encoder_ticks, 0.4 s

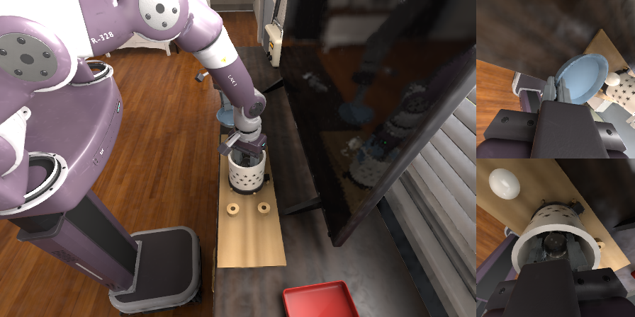R joints -21 52 16 83 0 29 -29, 481 -31 1010, 0 0 -100, 77 -64 0, 39. L joints 27 48 27 83 45 35 -51, 457 287 998, 11 -40 -91, 25 -87 41, 7. Torso joints 905. Base. Camera 396 -478 1540, 9 66 -74, 99 -14 -1
1814,2638,2234,2987,2045,2382,1714,39,2353,2598,2352,2994,2559,2449,1470,7,905,0,0,2048

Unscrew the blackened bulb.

1811,2635,2239,2983,2043,2384,1169,37,2355,2596,2353,2995,2561,2451,1466,5,905,0,0,2048
